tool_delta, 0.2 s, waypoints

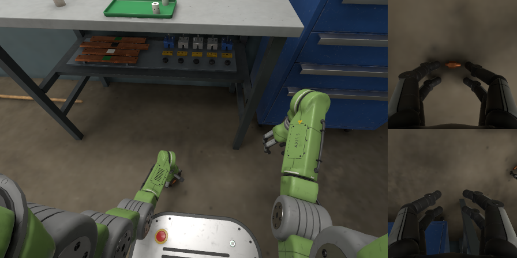R 323 622 343, 0 100 0, -100 0 8, 40, tips 18 -28 147, 18 28 147, -18 28 146, -18 -28 146. L -125 983 344, 0 100 0, -61 0 -79, 45, tips 18 31 146, 18 -30 146, -18 -31 146, -18 31 146. Base. Head 5 55. Camera 998, 0 82 57, 100 0 0

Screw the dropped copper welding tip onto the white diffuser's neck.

R500500500499501501500t500500500i500500500m500500500r500500500 L501500501499500501479t500493500i500506500m500506500r500495500 B500500500 E504500
